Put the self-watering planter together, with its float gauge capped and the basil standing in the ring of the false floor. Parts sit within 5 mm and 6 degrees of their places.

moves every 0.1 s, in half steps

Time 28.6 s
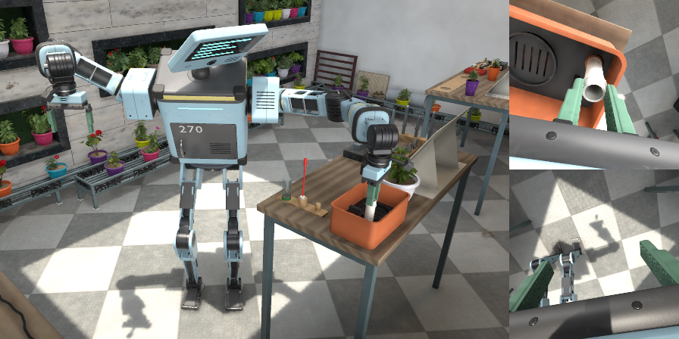C527 R352631570500600500400500501110e318582639 L592668526500600501442501418027e575615601

L500506500501500502513
hold
hold
hold
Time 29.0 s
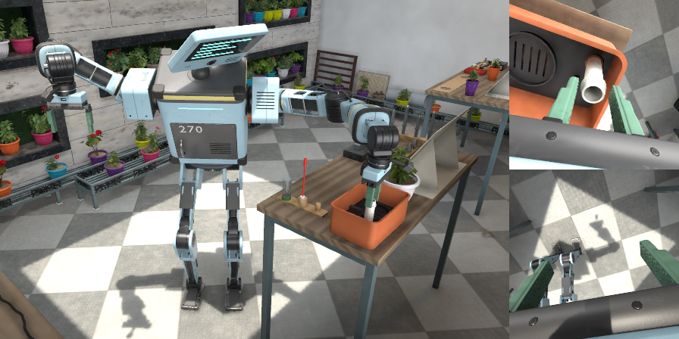C527 R352631570500600500400500501110e318582639 L592669526499600501442501418040e575615600

hold
hold
hold
L498474501499500498500
L495452507e506484511
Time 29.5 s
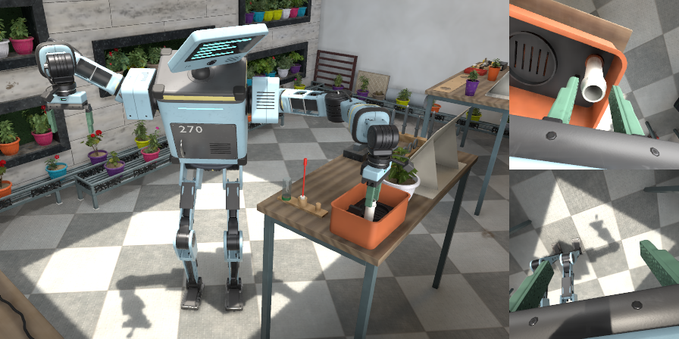C527 R352631570500600500400500501110e318582639 L592667526500600501442501418040e575614601

L479452524498500497500e526486533
L462464542498500497500
L450470557496500495488
L442474568496500495500
